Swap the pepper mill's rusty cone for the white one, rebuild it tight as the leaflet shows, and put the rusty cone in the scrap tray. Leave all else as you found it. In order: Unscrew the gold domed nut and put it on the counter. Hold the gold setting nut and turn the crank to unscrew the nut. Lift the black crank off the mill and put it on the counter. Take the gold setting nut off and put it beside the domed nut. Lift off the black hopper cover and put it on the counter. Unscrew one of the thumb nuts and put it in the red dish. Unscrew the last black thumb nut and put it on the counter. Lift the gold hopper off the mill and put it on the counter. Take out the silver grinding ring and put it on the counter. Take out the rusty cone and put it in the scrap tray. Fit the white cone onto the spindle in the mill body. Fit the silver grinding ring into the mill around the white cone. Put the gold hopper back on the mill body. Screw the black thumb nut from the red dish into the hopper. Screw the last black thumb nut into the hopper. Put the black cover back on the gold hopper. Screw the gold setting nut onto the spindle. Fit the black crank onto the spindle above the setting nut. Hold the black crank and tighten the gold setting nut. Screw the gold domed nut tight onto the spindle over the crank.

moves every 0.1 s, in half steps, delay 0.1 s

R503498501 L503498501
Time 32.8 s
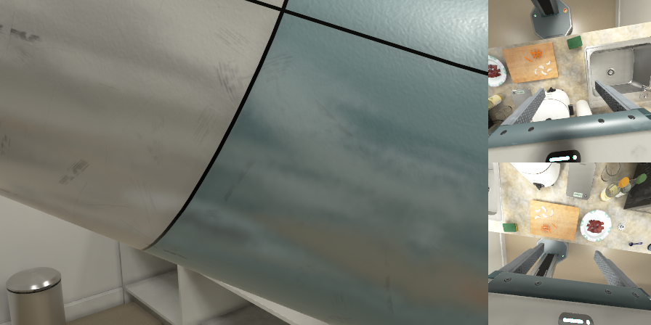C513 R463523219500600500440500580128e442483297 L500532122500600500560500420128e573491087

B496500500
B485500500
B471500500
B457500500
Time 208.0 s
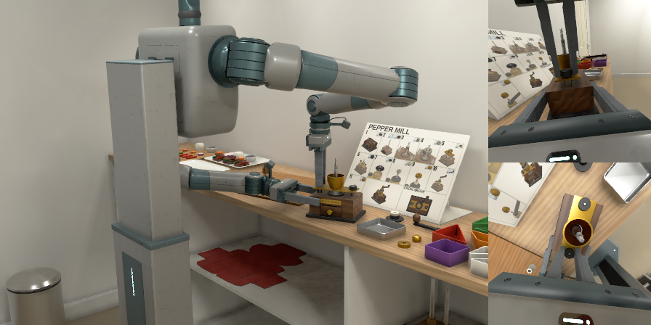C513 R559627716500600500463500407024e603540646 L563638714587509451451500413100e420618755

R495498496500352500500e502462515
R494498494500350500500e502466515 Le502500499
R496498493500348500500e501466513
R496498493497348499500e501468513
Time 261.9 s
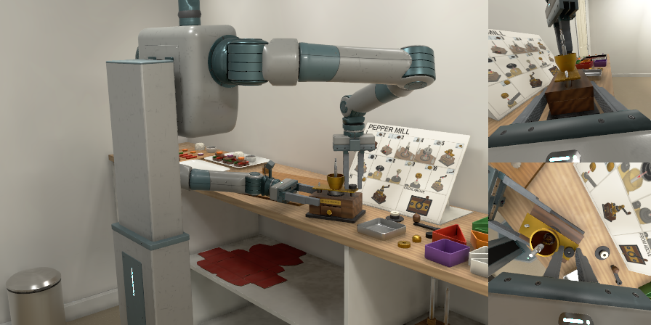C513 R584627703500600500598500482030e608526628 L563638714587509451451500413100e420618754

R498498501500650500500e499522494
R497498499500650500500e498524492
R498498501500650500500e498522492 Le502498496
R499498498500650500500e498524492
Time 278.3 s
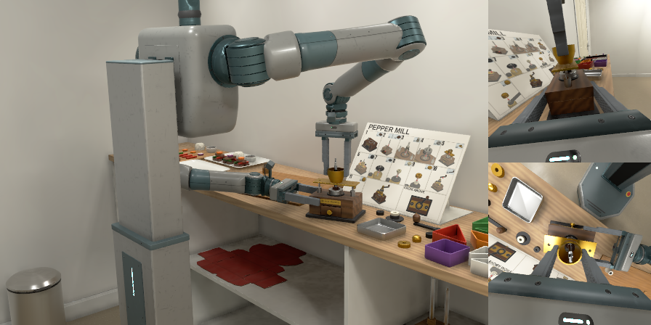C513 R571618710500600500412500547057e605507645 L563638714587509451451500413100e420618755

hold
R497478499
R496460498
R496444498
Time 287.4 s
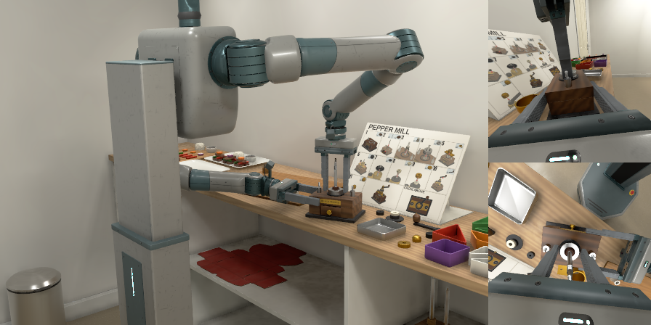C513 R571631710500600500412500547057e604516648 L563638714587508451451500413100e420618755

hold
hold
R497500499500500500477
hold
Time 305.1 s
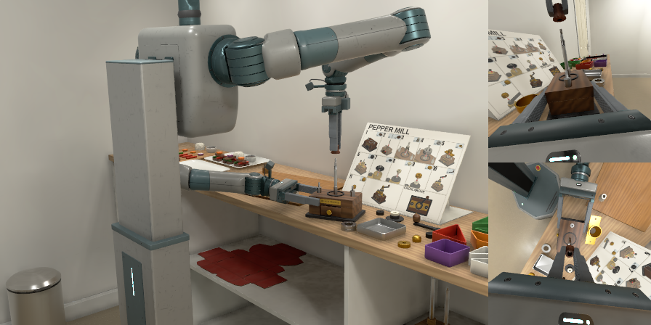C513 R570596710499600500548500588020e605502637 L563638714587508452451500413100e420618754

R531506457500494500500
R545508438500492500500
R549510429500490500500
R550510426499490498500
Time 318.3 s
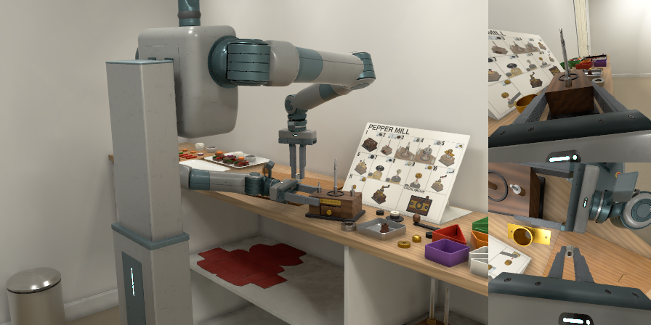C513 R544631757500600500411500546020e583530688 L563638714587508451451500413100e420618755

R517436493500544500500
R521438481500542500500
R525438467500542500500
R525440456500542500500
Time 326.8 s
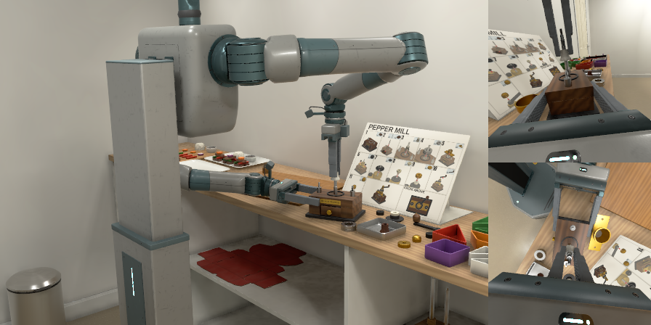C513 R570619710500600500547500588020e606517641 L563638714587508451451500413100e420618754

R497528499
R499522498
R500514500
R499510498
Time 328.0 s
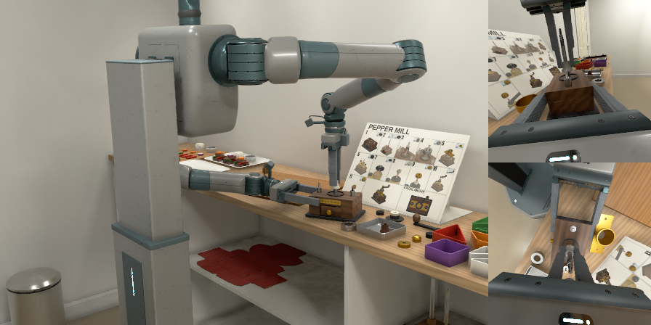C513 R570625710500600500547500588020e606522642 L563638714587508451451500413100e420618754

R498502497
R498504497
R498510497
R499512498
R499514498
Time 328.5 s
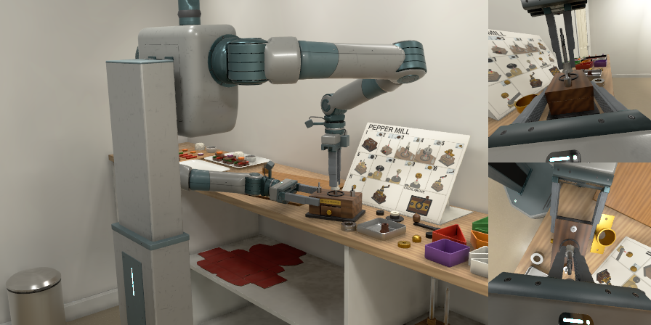C513 R570626710500600500547500588020e606523642 L563638714587508451451500413100e420618754

R499514498
R499516498
R499514498
R499512498
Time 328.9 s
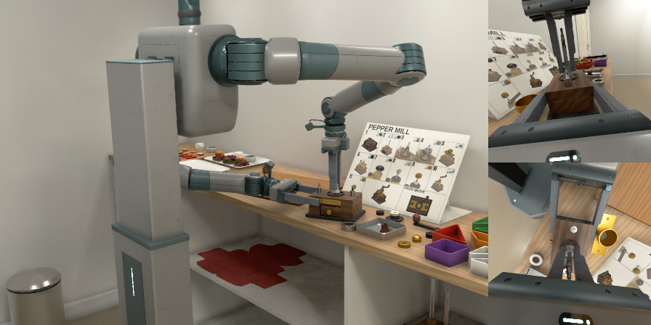C513 R570629710500600500547500588020e606525642 L563638714587508451451500413100e420618754

R499508498
R497506499
R497504499
R497504499
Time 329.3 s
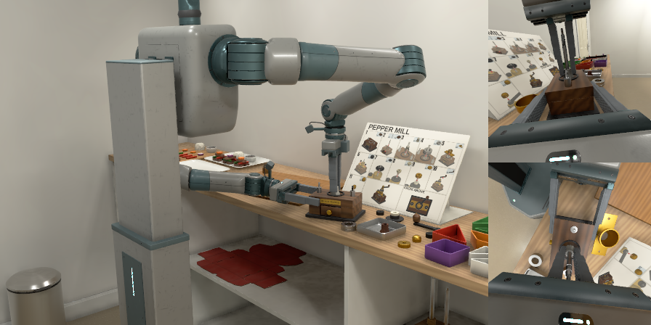C513 R570630710500600500547500588020e606526642 L563638714587508452451500413100e420618754

R497506499
hold
hold
R499502498
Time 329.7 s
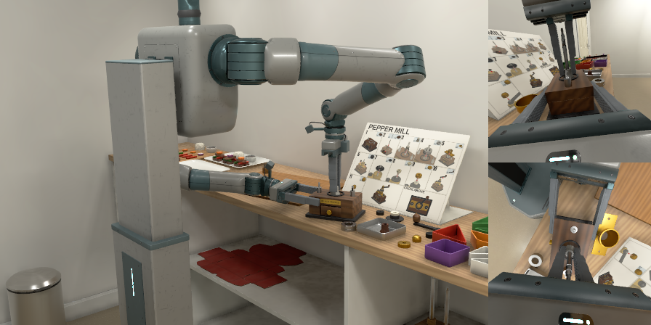C513 R570630710500600500547500588020e605526642 L563638714587508452451500413099e420618754

R499500498500500500518
hold
hold
hold
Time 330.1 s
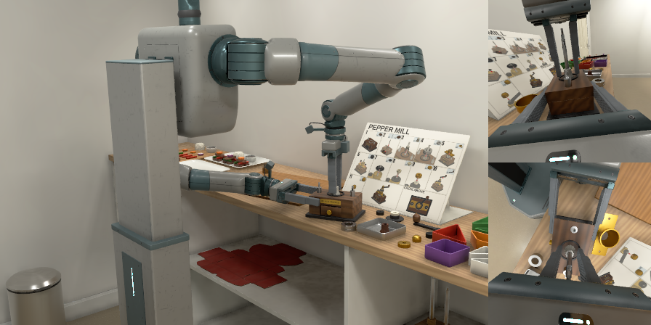C513 R570631710500600500547500588038e605526642 L563638714587508452452500413100e420618754

R497494499
R497480499
R498466501
R500452500e504464495
R500450500 Le503502505
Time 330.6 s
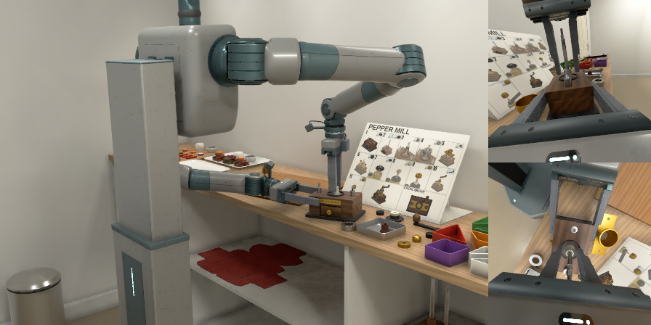C513 R570630710500600500547500588038e606525642 L563638714587508452451500413100e420618754

R499462498
R499476498
hold
hold
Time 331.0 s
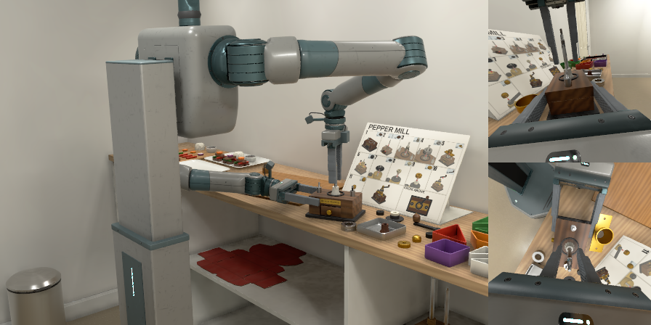C513 R570622710500600500547500588038e606520642 L563638714587508451451500413100e420618754

hold
hold
R512496493
R526494485
R538490478
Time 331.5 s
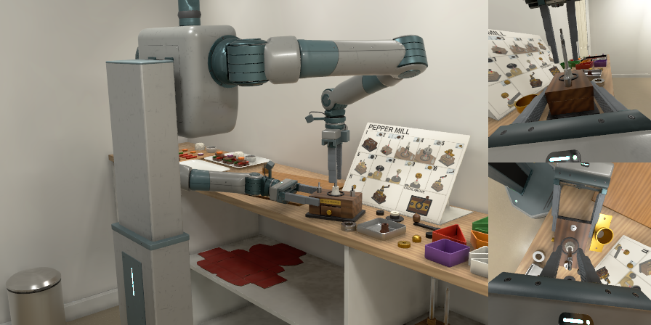C513 R570622710500600500547500588038e606519641 L563638714587508451451500413100e420618754

R541490475
R543490474500502500500
R539492471500502500508
R523500450
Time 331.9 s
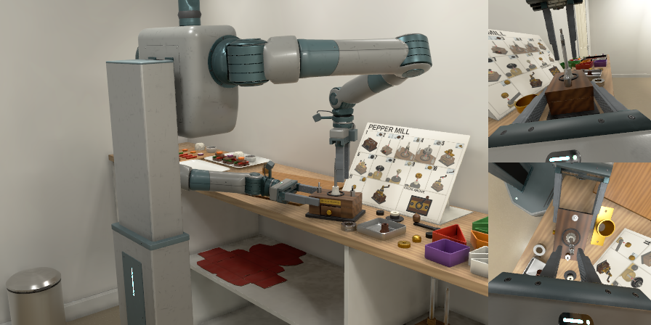C513 R577621706500600500547500588038e607518635 L563638714587508451451500413100e420618754

R503510427500500500508
R486518407
R479524397500500500508
R475524395
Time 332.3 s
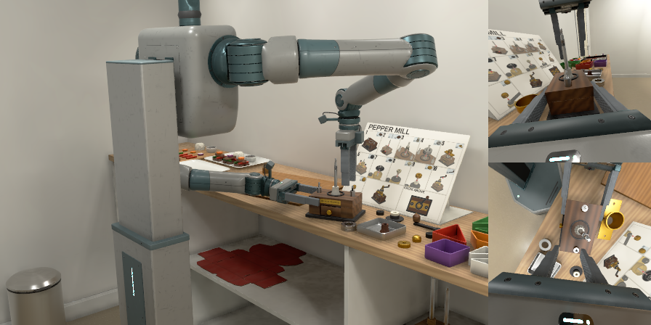C513 R579622697500600500547500588054e608519625 L563638714587508451451500413100e420618754

R475526399e499514420
R481532421e498516439
R490542446e497524463
R496550468e497532483
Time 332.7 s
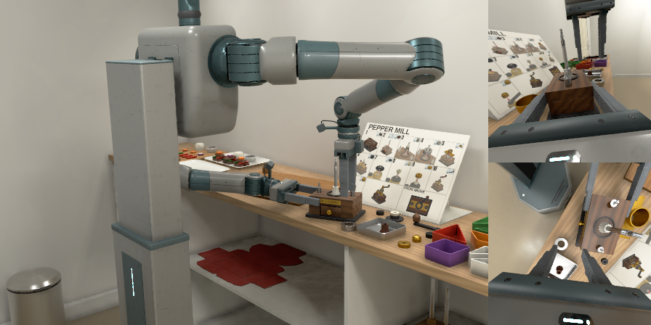C513 R575626681500600500547500588062e608521612 L563638714587508452451500413100e420618754

R496556477e498534492
R499556482e497536495
R499554482e498532497
R499538487
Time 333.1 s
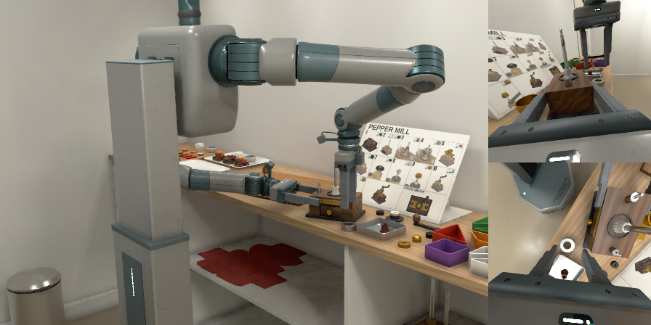C513 R575635677500600500547500588062e608526610 L563638714587508452451500413100e420618754

R498522492
hold
hold
hold
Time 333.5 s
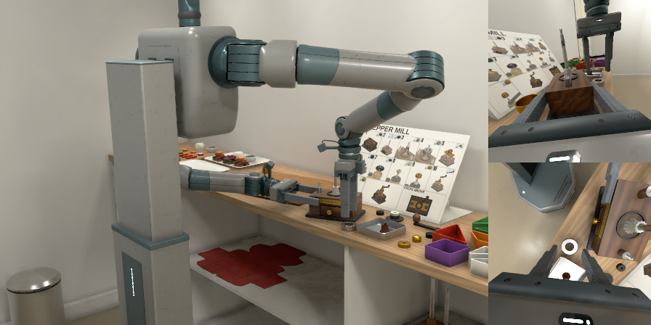C513 R575639675500600500547500588062e607529609 L563638714587508452452500413100e420618755

R497508499500500500503
R497518499
R497526499500500500495
R498528501500500500494
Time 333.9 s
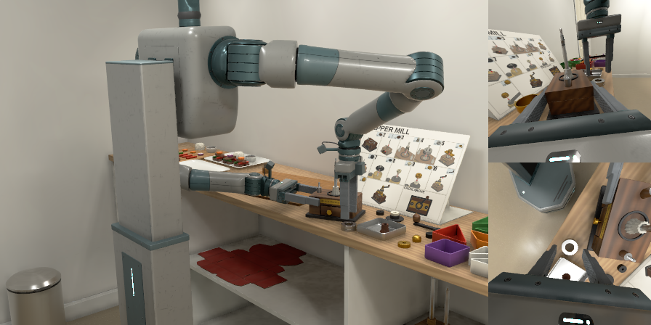C513 R575641675500600500547500588065e607530610 L563638714587508452451500413100e420618755

R498528501
R497528499
R497524499
R499520498
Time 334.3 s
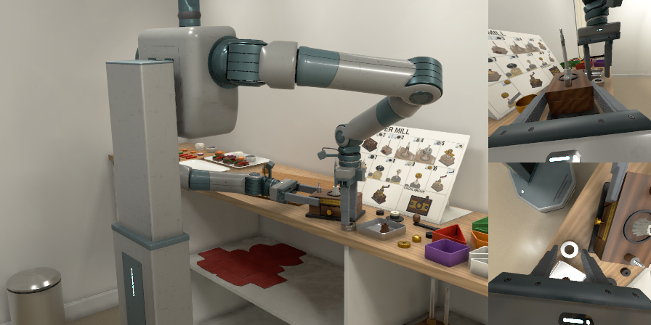C513 R575646675500600500547500588059e607533611 L563638714587508452451500413100e420618755

R499516498
R500514500502500499497
R500514500
R500512500
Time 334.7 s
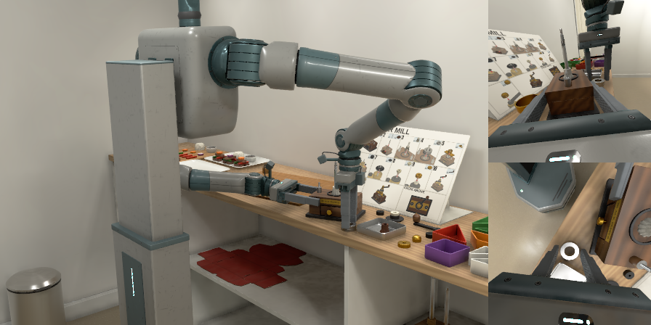C513 R575649675500600500547500588056e607535611 L563638714587508451451500413100e420618755

R497508499
R497504499
hold
R498500501500500500478
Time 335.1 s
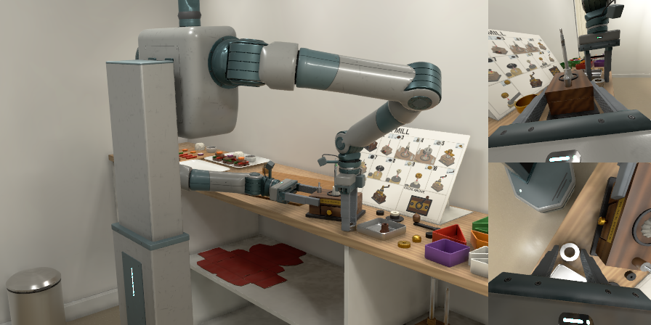C513 R575650675500600500548500588056e606537611 L563638714587508451451500413100e420618755

hold
hold
hold
hold
hold
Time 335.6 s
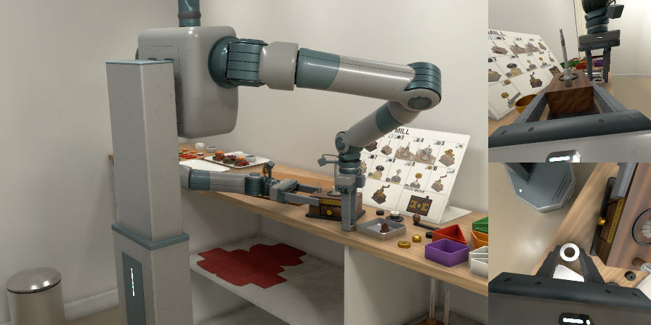C513 R575651675500600500548500588047e606537611 L563638714587508452451500413100e420618755

hold
hold
R497484499
R497470499
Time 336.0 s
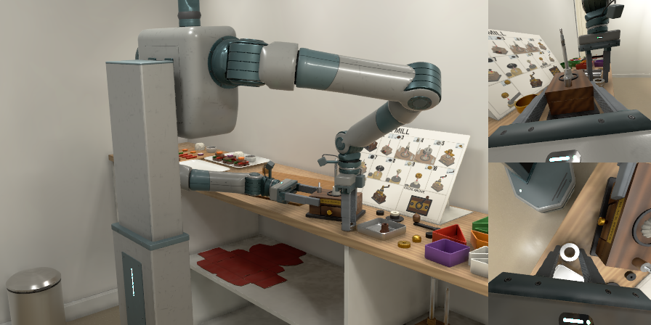C513 R575651675500600500548500588048e606537611 L563638714587508452451500413100e420618755

R497454499
R497446499
R499432503e504456495
R499420507e505446497
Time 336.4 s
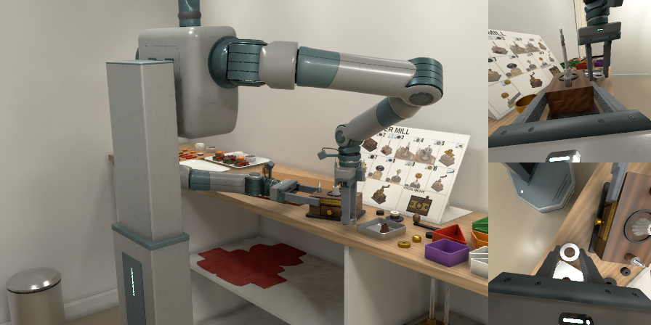C513 R575644675500600501548500588048e607534610 L563638714587508452451500413100e420618755

R497410511
R497408511
R495404512
R495402512
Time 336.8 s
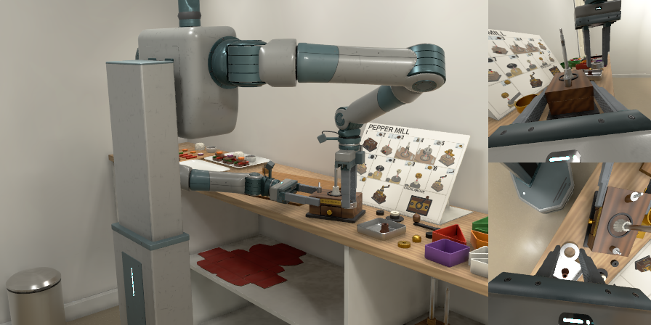C513 R575633676500600501548499588048e608525608 L563638714587508452451500413100e420618755

R496400514
R495402516
R499414531e500442521
R499426547e500450541
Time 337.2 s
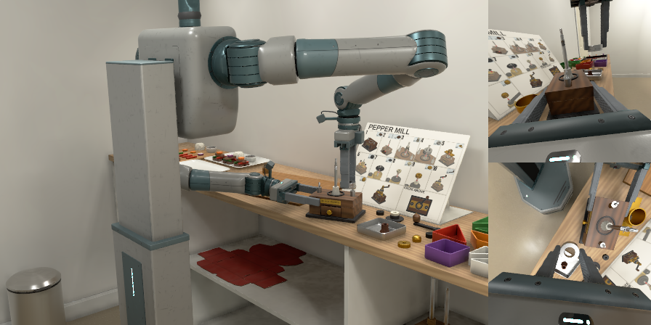C513 R575618678500600501548500588048e608516607 L563638714587508452451500413100e420618755

R499436560
R499440567
R503438570
R503440570
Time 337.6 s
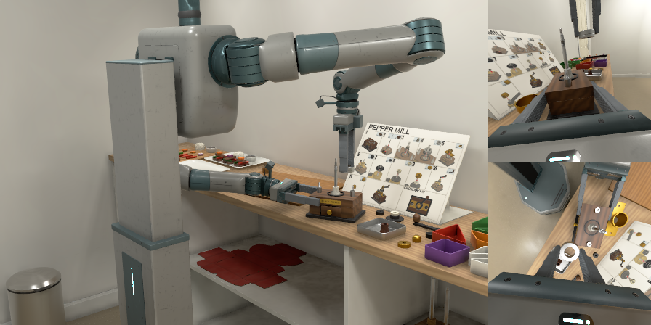C513 R575606688500600500548500588048e608509614 L563638714587508452451500413100e420618754

R503440570
R502446568
R494462559
R484482548
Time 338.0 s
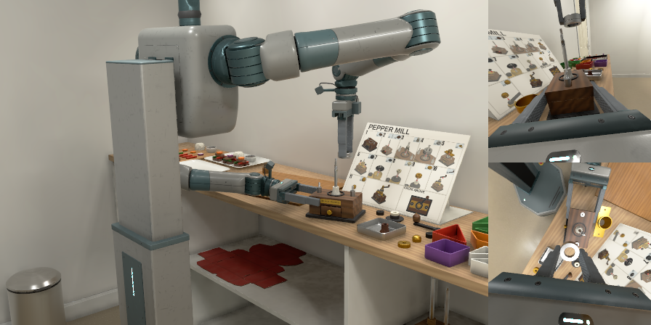C513 R576597698500600500548500588048e607504623 L563638714587508452451500413100e420618754

R475496542
R470504540e494500554
R469506538e492500555
R471508537
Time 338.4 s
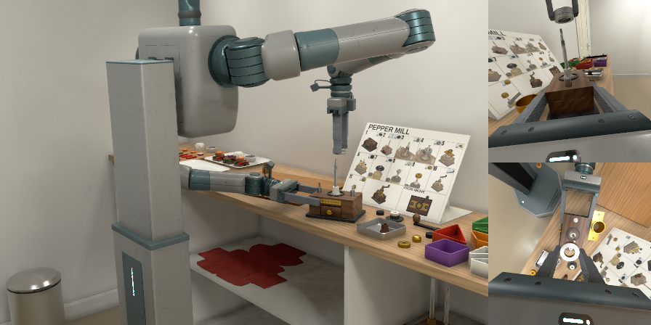C513 R573596706500600500548500588048e607503631 L563638714587508452451500413100e420618754

R478514526
R486520515
R493524504
R497526499
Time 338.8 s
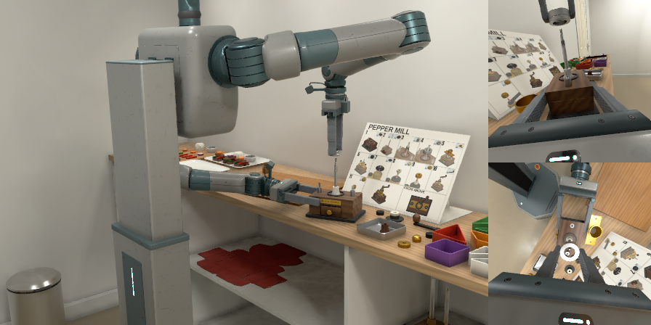C513 R570599710500600500548500588048e606504637 L563638714587508451451500413100e420618754

R499526498
R500528500
R500538500
R500550500
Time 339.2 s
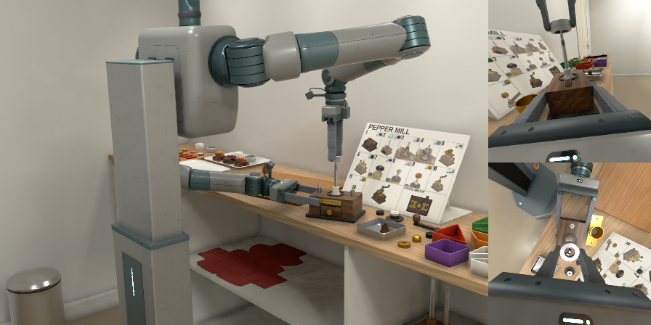C513 R570603710500600500548500588048e606507638 L563638714587508452451500413100e420618754

R500558500
R499562498
R497562499e499538514
R496562498e497538515
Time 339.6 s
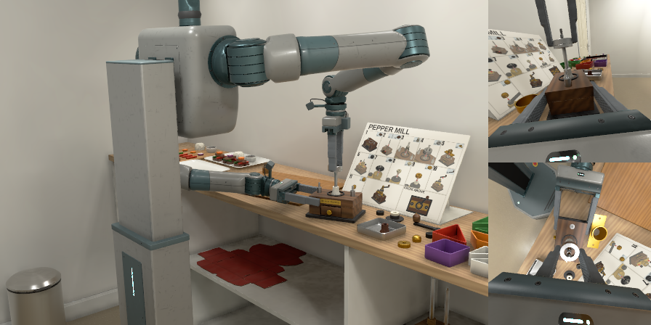C513 R570613710500600500548500588048e606513640 L563638714587508451451500413100e420618754

R497560499
R496560498
R496548498
R496536498
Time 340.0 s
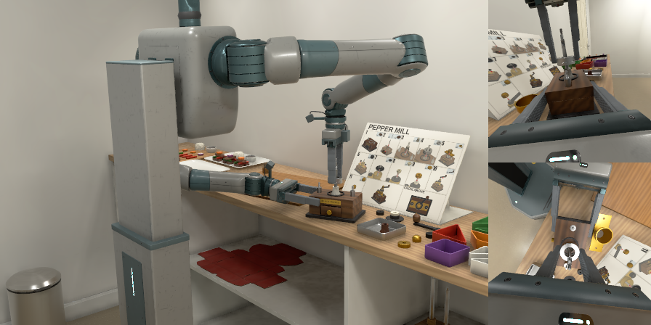C513 R570623710500600500548500588048e606519641 L563638714587508452451500413100e420618755

R497526499
R497522499
R497522499
R498522497
